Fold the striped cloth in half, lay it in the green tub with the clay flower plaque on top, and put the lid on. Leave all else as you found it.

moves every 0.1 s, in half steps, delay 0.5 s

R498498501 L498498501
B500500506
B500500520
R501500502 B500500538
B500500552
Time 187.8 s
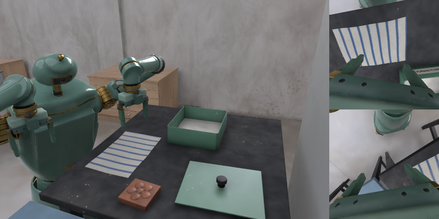C522 R384608433499600499568501573110e339578383 L466607479500600499570501572110e488561548

B500500559
B500500557
B500500549
B500500532
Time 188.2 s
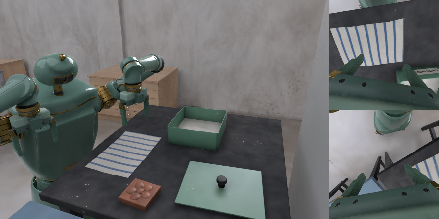C522 R390608434499600499564501577110e347578383 L468606486500600499565501576110e486561556

B500500515
hold
hold
hold
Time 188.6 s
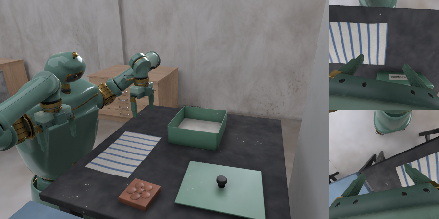C522 R406608443499600499550501587110e371578384 L474606508500600499551501586110e480561578

hold
R504498499 L496500501
R513498498500500500495 L493502500500500500493
R528500495500498500500 L486504501500498500500
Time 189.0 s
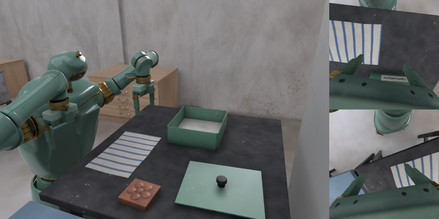C522 R407608444499600499549501587110e375578385 L475606509500600499550501586110e479561581

R544502493500498500492 L480506500500496500488
R560500491500496500500 L472508498e504504495
R573500492499496498492 L467510499500496500489e509510491
R584502494499494498500 L464514498500496500500
R591504496499494498492 L462516498500494500490
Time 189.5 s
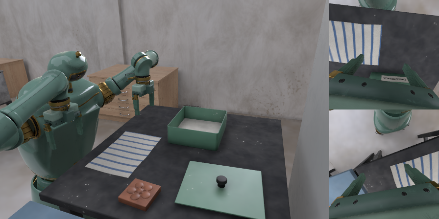C522 R409608444499600499548501587105e376578386 L474607509500600499550501587103e479561581

R596506500499494498500 L459516498500494500500
R597508504500496497492 L462516498498496501491
R589510515500496497500 L464516498498496501500
R582512522499496498493 L469518498500496500493
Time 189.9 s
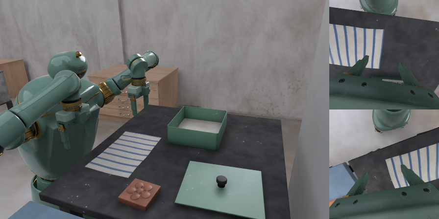C522 R423608442499600499546502589091e383576389 L468609509501600499547501588083e480562579

R577512531499496498500 L472518498500496500500
R572510539500496497492 L474518499500496503494
R565510549500496497500e558510550 L479518498
R560512560500498497492 L482518498500498500494
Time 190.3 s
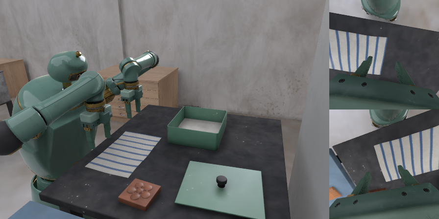C522 R445610443499600499542501591075e395574396 L459613508501600499544501590064e480561577

R557516572500498497500 L486518498
R557522582500498497492 L486520498500498500495
R556526588500498500500 L489520498
R554528589500498500495 L489520498498498501496
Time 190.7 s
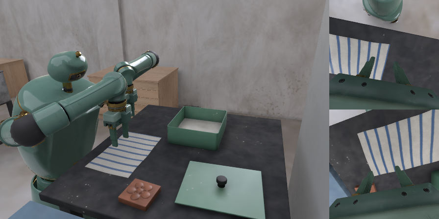C522 R459612449499600499540502592060e408575406 L454617508500600499541501591051e480560575

R548528587500498497500 L490520500
R542530578e538526574 L492520499500498500500
R533530563 L494522499
R524532547502498499496 L497522500
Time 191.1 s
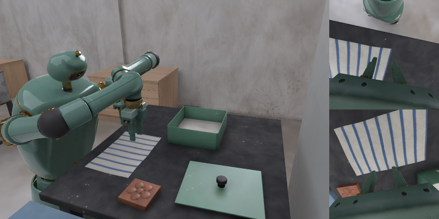C522 R473617467499600498538502592044e420576422 L451622507501600499540500592040e481561572

R516528536 L497520500
R508528529 L496520501500500500503
R507526520 L498520501
R505524514 L498516501500500500495
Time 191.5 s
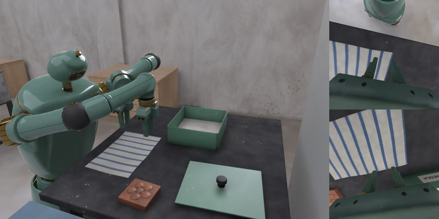C522 R481623482499600498538502593039e428581438 L449626507500600499539501592036e482563570

R504520509 L498512501
R502514506 L500510500
R500510503 L500506500
R498506501 L497502500
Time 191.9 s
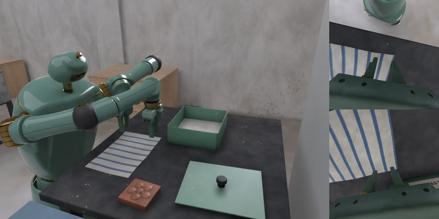C522 R484629488499600499537502593035e430584444 L449631506500600499539501592039e484565569

L497500500
hold
hold
hold
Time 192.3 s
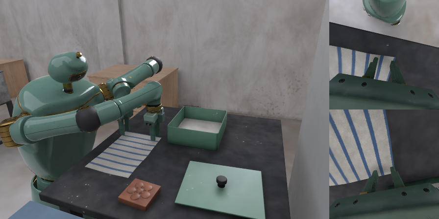C522 R485634490499600499537501593035e430587445 L449634507500600499539501592035e485567568

hold
R498496501 L498498501
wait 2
L498498501
hold
R498500501 L498500501
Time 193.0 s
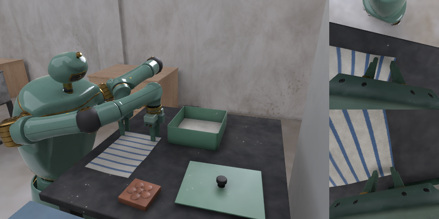C522 R485634490499600499537501593035e430587444 L449634506500600499539501592035e485567568

R498504501 L498504501
R498508501 L498508501
R497508500 L500508500
R497506500 L500506500
R498504501 L497504500
R498504501 L498504501
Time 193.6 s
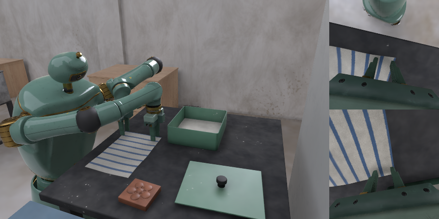C522 R485634490499600499537501593035e431587444 L449634507500600499539501592035e485567568

R498506501 L498504501
L498504501
L498506501
hold
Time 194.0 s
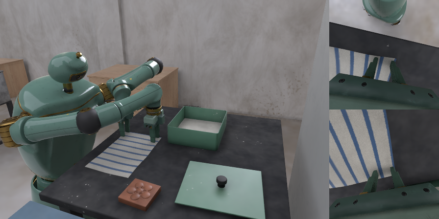C522 R485636490500600499537501593035e431588444 L449636507500600499539501592035e485568568

R500504500 L500504500
L500504500500500500500
hold
hold
R498504501500500500496 L498504501500500500496
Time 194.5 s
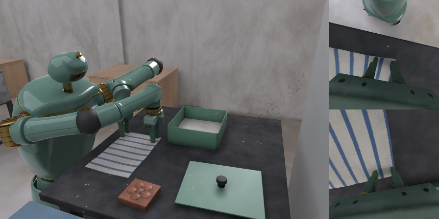C522 R485636490500600499537501593035e431588444 L449636507501600499539501592035e485568568

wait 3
R500506500500500500495 L500502500500500500496
hold
R500504500 L500504500500500500497
hold
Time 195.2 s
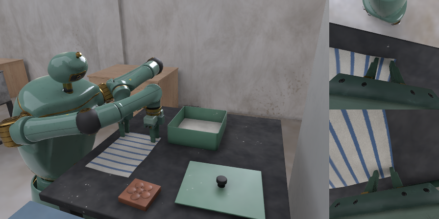C522 R485636490500600499537501593032e431588444 L449636507501600499539501592031e485568568

hold
hold
R500506500498500501496 L500504500500500500497
L500504500500500500496
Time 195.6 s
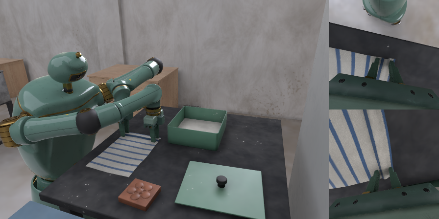C522 R485636490500600499537501593027e431588444 L449636507501600499539501592025e485568568

hold
hold
R500504500500500500496 L501504502500500500497
hold
hold
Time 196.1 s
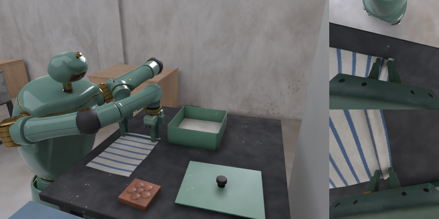C522 R485636490500600499537501593023e431588444 L449636507501600499539501592021e485568568

hold
R499506498500500500496 L498504501500500500497
hold
R500504500500500500497 L500504500500500500497
